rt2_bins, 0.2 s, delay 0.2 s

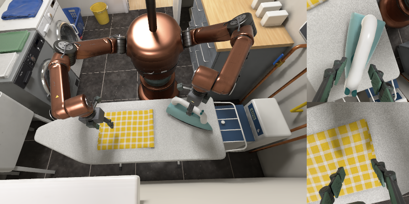R 701 -300 958, 0 0 -100, 0 -100 0, 70. L 646 185 1007, 0 0 -100, -79 62 0, 58. Camera 964 22 1730, -45 -5 -89, 3 100 -7

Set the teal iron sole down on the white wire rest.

0 128 128 128 128 128 128 126 128 128 128 128 128 126 222
